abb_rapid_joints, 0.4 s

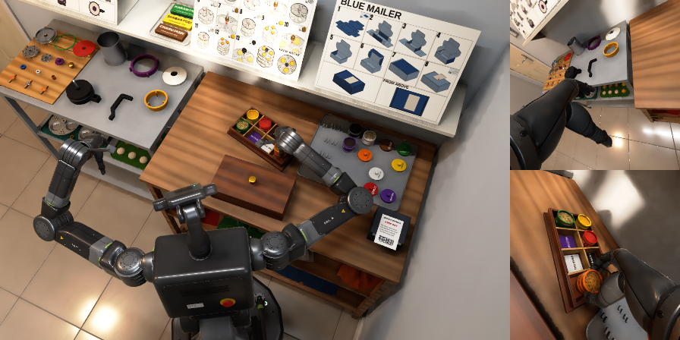R joints 92 67 -58 116 67 -85 46, 535 -307 82, 0 0 -100, 100 -3 0, 44, tips 15 16 124, 24 75 126, 6 75 125, -10 42 56, -22 42 51. L joints 97 58 -30 111 75 -116 38, 479 328 229, 0 0 -100, -100 0 0, 96, tips 15 12 123, 21 -106 124, 4 -106 125, -13 -107 122, -28 -104 102. Torso joints 129. Base. Camera -338 -150 1471, 49 -3 -87, -11 -99 -3
T_ROB_R: MoveAbsJ [92.0,66.7,-58.0,115.6,67.0,-85.3,45.9], vmax, fine, tool0;
T_ROB_R: g_MoveTo 43.6;
T_ROB_R: Set_thumb [15.0,16.3,124.3];
T_ROB_R: Set_index [23.7,74.8,125.5];
T_ROB_R: Set_middle [6.2,74.9,125.3];
T_ROB_R: Set_ring [-10.3,42.2,56.0];
T_ROB_R: Set_little [-22.0,42.0,50.5];
T_ROB_L: MoveAbsJ [97.5,57.9,-30.4,110.6,75.1,-115.5,37.6], vmax, fine, tool0;
T_ROB_L: g_MoveTo 96.0;
T_ROB_L: Set_thumb [15.0,12.0,123.1];
T_ROB_L: Set_index [21.1,-105.7,124.2];
T_ROB_L: Set_middle [4.0,-106.2,125.3];
T_ROB_L: Set_ring [-12.6,-106.9,121.5];
T_ROB_L: Set_little [-28.1,-104.4,102.2];
Set_torso [129.1];
Set_base [0.0,0.0,0.0];

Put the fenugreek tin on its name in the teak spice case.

T_ROB_R: MoveAbsJ [88.4,67.9,-59.1,116.8,64.4,-81.7,47.0], vmax, fine, tool0;
T_ROB_R: g_MoveTo 29.0;
T_ROB_R: Set_thumb [15.7,30.6,122.3];
T_ROB_R: Set_index [22.8,67.8,124.4];
T_ROB_R: Set_middle [6.2,67.6,123.7];
T_ROB_R: Set_ring [-10.5,42.4,55.9];
T_ROB_R: Set_little [-21.4,41.2,50.9];
Set_base [0.1,0.0,0.0];
